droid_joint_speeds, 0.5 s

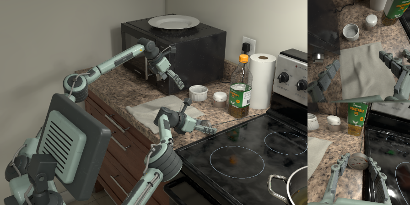R joints 109 -19 -117 47 -117 58 85, 795 191 20, 88 -2 -47, -2 -100 0, 57. L joints 123 34 -125 35 -60 69 -4, 802 434 126, 56 0 -83, 0 -100 0, 116. Torso joints 252. Camera -81 -768 804, 48 74 -46, 84 -55 -2

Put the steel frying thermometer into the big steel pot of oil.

[0.31, 0.22, 0.16, 0.35, 0.12, 0.17, -0.05, 0.59, 0.00, 0.00, 0.00, 0.00, 0.00, 0.00, 0.00, 0.00, 0.000]
